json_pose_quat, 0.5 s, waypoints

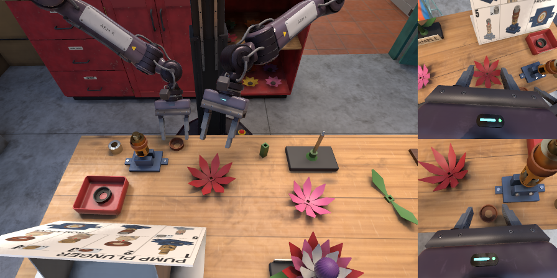R 390 -146 54, 60 -3 -80, -5 -100 0, 66. L 517 -18 177, 56 -31 -77, -47 -88 0, 61. Base. Camera 927 -45 678, -64 1 -77, 6 100 -4
{"right": {"position": [0.390, -0.146, 0.054], "rotation": [0.008, 0.949, -0.025, 0.315], "gripper": 0.066}, "left": {"position": [0.517, -0.018, 0.177], "rotation": [0.085, 0.912, -0.229, 0.330], "gripper": 0.061}, "base": [0.000, 0.000, 0.000]}

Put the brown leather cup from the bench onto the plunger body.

{"right": {"position": [0.389, -0.147, 0.019], "rotation": [0.008, 0.949, -0.025, 0.314]}}
